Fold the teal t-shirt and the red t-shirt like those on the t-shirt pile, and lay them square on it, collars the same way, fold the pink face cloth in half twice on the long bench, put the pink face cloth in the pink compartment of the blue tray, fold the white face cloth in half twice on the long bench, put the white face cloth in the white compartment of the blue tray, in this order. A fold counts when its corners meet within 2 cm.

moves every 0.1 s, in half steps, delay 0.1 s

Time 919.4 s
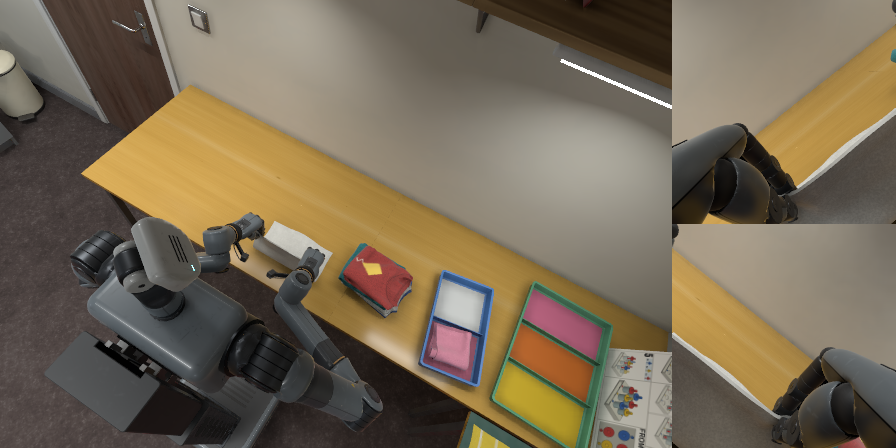C559 R512796381507597522541477588000t514542624i524552625m506554626r487548621e544755270 L467797407515597518446524419000t515461624i524448625m506449624r487453621e360772357

R515498529478500510500 L515500529480500514500
R515500531476500511500 L517502528480500514500
R517506530476500511500 L517506528478500515500
R517508530476500511500 L517510528478500515500
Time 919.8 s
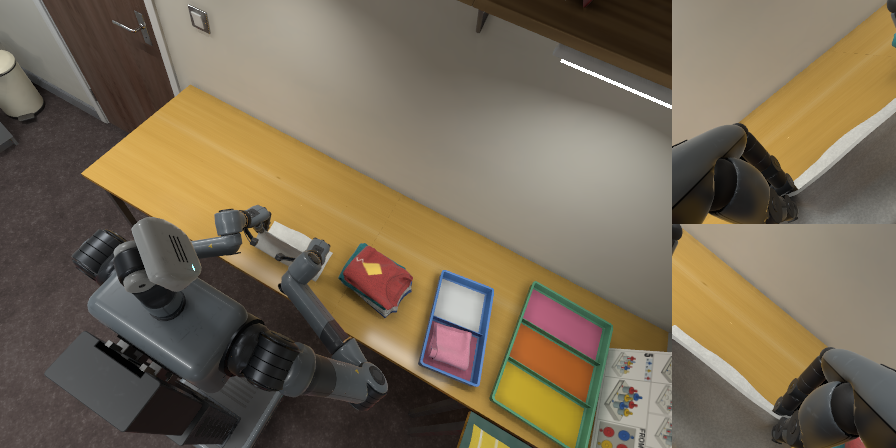C559 R514797386499600506542495591000t514542624i524552625m506554626r487548621e547754281 L470797412505600503445505417000t515461624i524448625m506449625r487453621e369773366

R517510528478500510500 L514510527480500514500
R515510524480500509500 L512510526481500513500
R514510520482500509500 L513512523483500511500
R511512519482500509500 L513512523484500510500
